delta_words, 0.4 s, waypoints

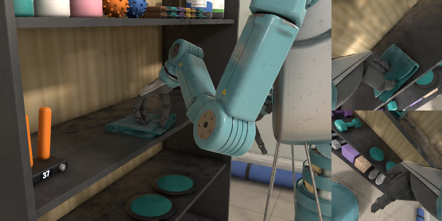R 249 393 1011, 15 99 -8, -87 17 46, 96, tips 15 -12 123, 21 106 124, 4 106 125. L -35 280 943, 0 100 0, 89 0 -46, 38, tips 15 -21 124, 21 -74 125, 4 -74 124. Camera 1001, 0 25 97, 100 0 0

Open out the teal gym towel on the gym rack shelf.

R right 0 tipleft 1 L right 1 down 1 near 1 tipaway 0 close 13t500493500i500506500m501504500
